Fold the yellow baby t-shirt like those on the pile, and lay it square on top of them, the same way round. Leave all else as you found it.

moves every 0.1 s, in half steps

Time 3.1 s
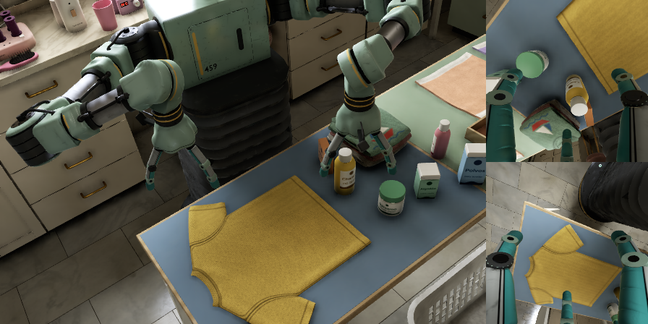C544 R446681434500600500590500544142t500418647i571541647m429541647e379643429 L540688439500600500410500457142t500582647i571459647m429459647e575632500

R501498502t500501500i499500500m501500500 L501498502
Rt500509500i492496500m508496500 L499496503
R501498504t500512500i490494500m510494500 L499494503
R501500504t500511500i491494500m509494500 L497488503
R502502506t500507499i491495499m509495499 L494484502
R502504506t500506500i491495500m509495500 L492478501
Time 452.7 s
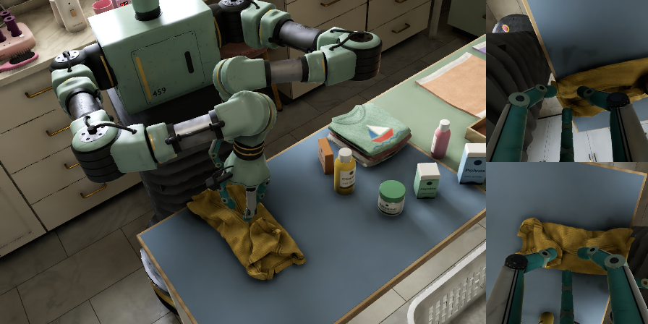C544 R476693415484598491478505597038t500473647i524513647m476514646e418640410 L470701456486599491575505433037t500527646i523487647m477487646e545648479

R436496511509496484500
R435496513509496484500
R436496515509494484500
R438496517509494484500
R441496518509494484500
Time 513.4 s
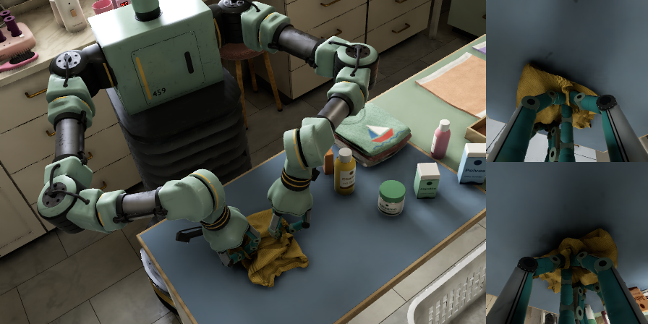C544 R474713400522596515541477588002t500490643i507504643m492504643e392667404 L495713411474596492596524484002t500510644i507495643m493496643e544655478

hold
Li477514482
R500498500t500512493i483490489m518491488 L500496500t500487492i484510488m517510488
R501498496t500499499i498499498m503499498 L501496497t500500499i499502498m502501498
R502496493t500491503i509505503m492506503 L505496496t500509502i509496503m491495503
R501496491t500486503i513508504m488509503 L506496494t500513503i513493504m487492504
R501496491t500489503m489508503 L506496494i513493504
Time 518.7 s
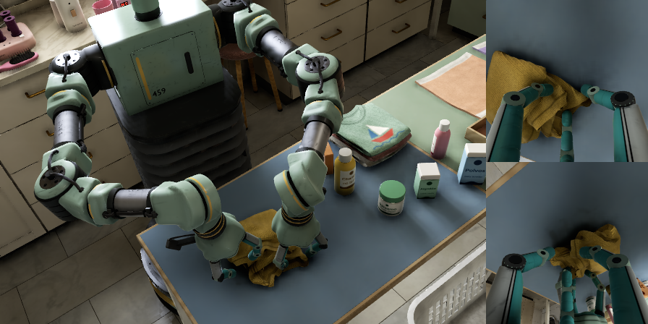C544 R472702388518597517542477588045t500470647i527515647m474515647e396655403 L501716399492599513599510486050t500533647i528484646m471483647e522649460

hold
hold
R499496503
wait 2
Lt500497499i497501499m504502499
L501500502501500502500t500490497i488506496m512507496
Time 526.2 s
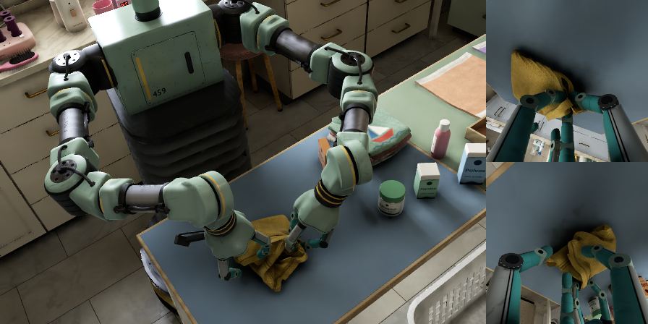C544 R476702389514598517545479587052t500466647i529517647m471517647e402653404 L502710400453588492585543471005t500511643i509495643m491496643e541658475

R518508503499506509500 L501502504488500515500
R516512503499506509500 L499502504488500515500
R514516504497506509500 L500502506488500515500
R512520504497506509500 L499502504488500515500
R510520505497506509500 L499502504487502513500
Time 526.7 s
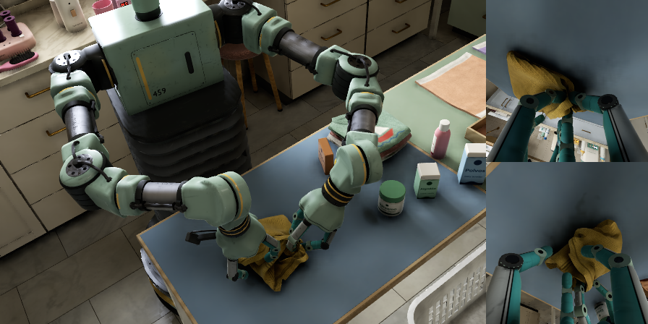C544 R480705389509599515550483585052t500466647i529517647m471517647e409653406 L503711400444582485581549468005t500511643i509495643m491496643e544663479

R508520504499506509500 L499500504489502512500
R506518504499506509500 L499500503
R503518503499506509500 L499500503496500506500
R501518504
R501520504499502504500
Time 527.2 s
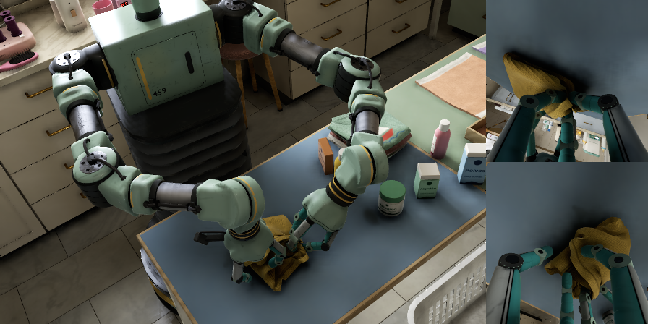C544 R481709389503599514554487583052t500466647i529517647m471517647e414654408 L503712400440577481578552464005t500511643i509495643m491496643e546666482

R499520504
R499520504
R499520504
R499518504
R499516503
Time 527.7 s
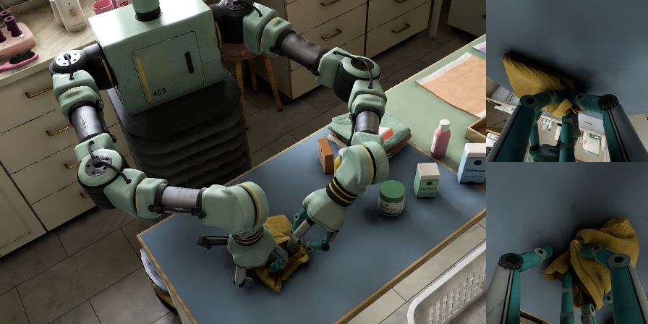C544 R482714390502599514554487583052t500466647i529516647m471517647e415656409 L503712400439577481578552464005t500511643i509495643m491496643e546666482

R499512503
R498510501i500501500
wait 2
R497500503m499499500
hold
Ri500501500
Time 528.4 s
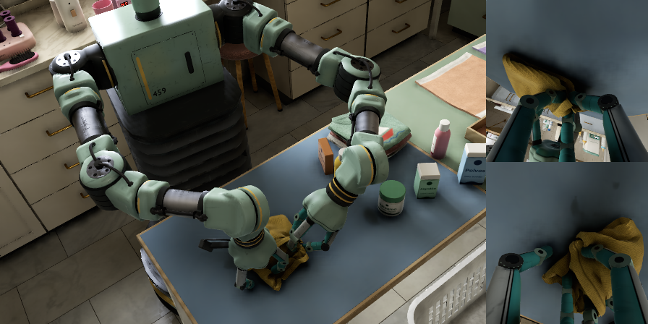C544 R482716390502599514554487583052t500466647i529517646m470517647e415658409 L503712400439577481578552465005t500511643i509495643m491496643e546666482

hold
hold
Ri500501500
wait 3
Ri501501500
hold
hold
Rm500499499
Rt500502499i499500500m502498499
R499500503t500508498i492495498m509495498
R501500502502500499500t500504500i496498501m503498501
Rt500505499i494496499m506496499
R500500500504500499500t500499501i501500501m499500501
R500500500t500504499i495497498m505497498
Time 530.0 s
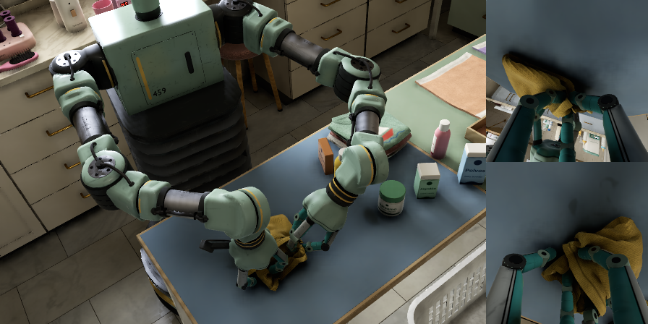C544 R482716390502599515554486583040t500472646i525514646m476514646e416658409 L503712400439577481578552465005t500511643i509495643m491496643e546666482

R501500502504502499500t500510497i486493495m513492495
R501498502504502501500t500502501i497499501m501499501
R501498502506500500500t500503499i495497499m505497499
Rt500497502i503502503m496502503 Li476513481
R501498502506500498500t500501500i499500500m500499500
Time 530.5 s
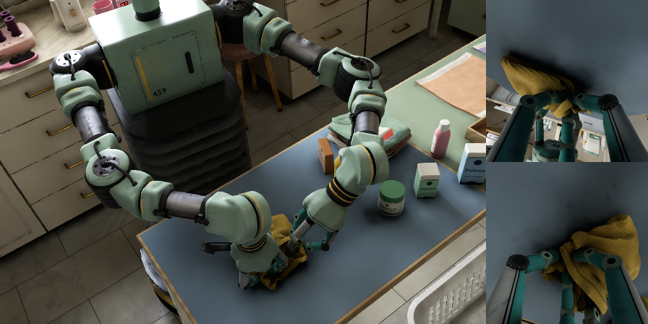C544 R483716390502598519554483582027t500478645i518510645m482511645e418658410 L503712400439577481578552465005t500511643i509495643m491496643e546666482

R501498502506500498500t500508498i490495496m509494496
R501498502506500498500t500503501i498499501m502498501
R501498502506500500500t500500501i502501502m498500502
R500498500508500499500t500505498i493496497m507495497
R500498500510500499500t500518491i479488487m521487487
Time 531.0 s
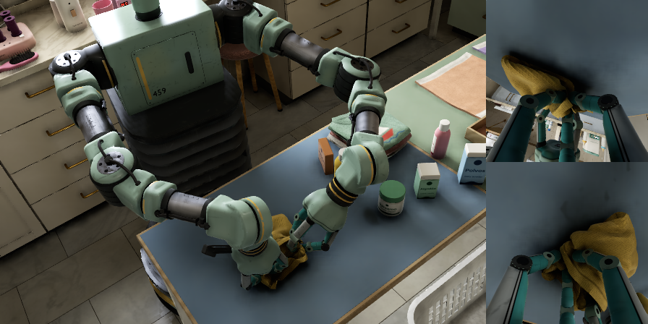C544 R484716389503597523554479581020t500481645i515508645m485509645e420657411 L503712400439577481578552465005t500511643i509495643m491496643e546666482

R500500500510500499500t500524487i471484479m529483479
R501498502512500498500i477488483m522487483
R501498502512500498500i478489484
R501498502509500497500m522488484 L497496503
R499498503506500498500
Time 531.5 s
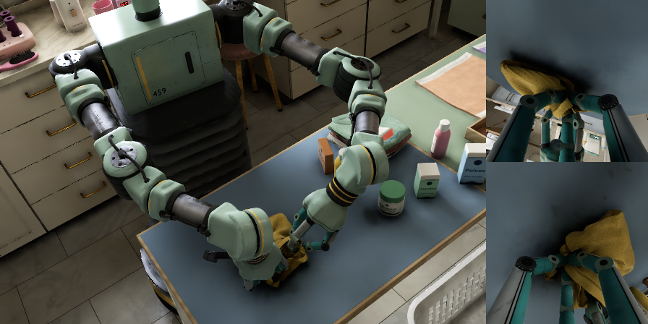C544 R485716389504595531554472579003t500490642i508503642m492505642e426657414 L503712400439577481578552465005t500511643i509495643m491496643e546666482

R499498504504500499500t500516491
Rm522487483
Ri477488483
R496500506t500517490m523487483
hold
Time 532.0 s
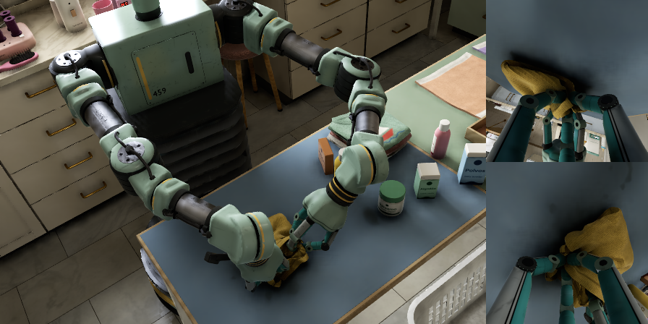C544 R485716389504594533554470579003t500490643i508503642m492505642e429657416 L503712400439577481578552465005t500511643i509495643m491496643e546666482

hold
hold
R496498506i476488482
hold
Rt500518489
Rm524487482
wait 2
R493496504499500496500
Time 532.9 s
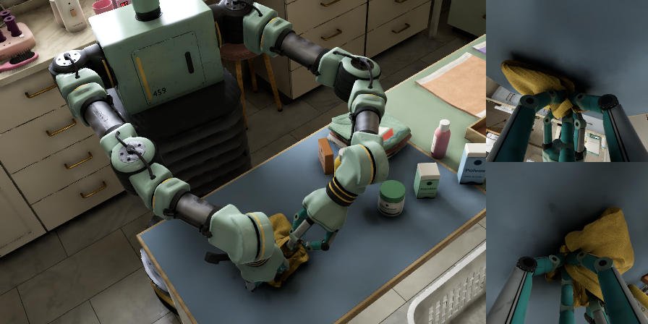C544 R485716389504594533554470579003t500490643i508503643m492505643e429657416 L503712400439577481578552465005t500511643i509495643m491496643e546666482

R493494504498498494500 L497494503
R493488504498496488500 L497490503
R494484506497494484500 L497486503
R492478507496492480500 L497484503
R490476508495492479500m524486481 L495484504499500498500
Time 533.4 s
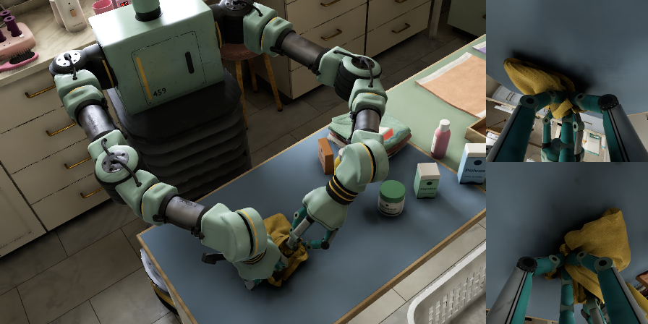C544 R485715389510595531549468581003t500490643i508503643m492505643e420658411 L503710400439577481578552465005t500511643i509495643m491496643e546666482

R490476508496490476500 L496484506501500496500
R492476507496490476500 L496484506503502491500
R492476507496490476500 L496484506505502490500
R492476507496492476500 L494484506504504488500
R492478507496492476500 L494484506504504488500
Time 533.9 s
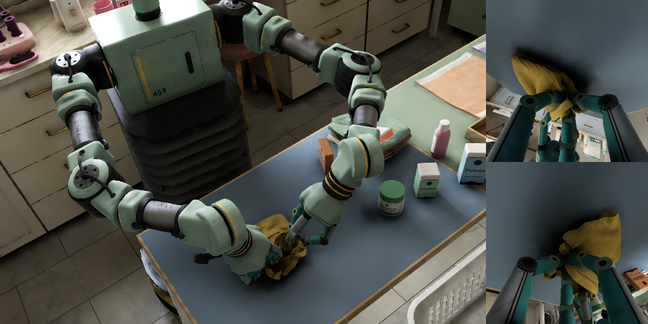C544 R484710390524593529538464585003t500490643i508503642m491504643e408660407 L502708401443581483580549465005t500511643i509495643m491496643e546662481

R491478509496490476500 L494482506504504486500
R491478511495490479500 L494484506504502488500
R491478511496492482500 L494484508504502488500
R491480511498496488500 L494486508504502488500
R492480509e489508499 L494486508504502488500
